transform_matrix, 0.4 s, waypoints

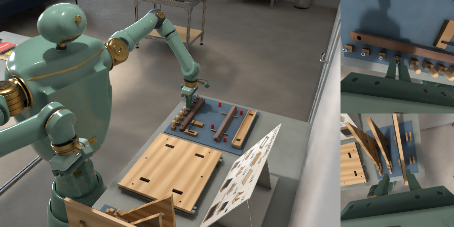R 472 -279 315, 26 5 -97, 27 -96 2, 45. L 206 596 36, 0 0 -100, 24 -97 -1, 9. Base. Camera 1084 -680 1037, -51 65 -56, 78 63 2
right matrix: 0.929 0.266 0.257 0.472 0.263 -0.964 0.049 -0.279 0.261 0.022 -0.965 0.315; gripper: 0.045
left matrix: 0.971 0.241 -0.003 0.206 0.241 -0.970 0.005 0.596 -0.002 -0.005 -1.000 0.036; gripper: 0.009
base: 0.000 0.000 0.000

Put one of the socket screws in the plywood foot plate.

right matrix: 0.929 0.266 0.257 0.472 0.262 -0.964 0.050 -0.279 0.261 0.021 -0.965 0.315
left matrix: 0.970 0.241 -0.002 0.205 0.241 -0.970 0.005 0.597 -0.001 -0.005 -1.000 0.094; gripper: 0.006
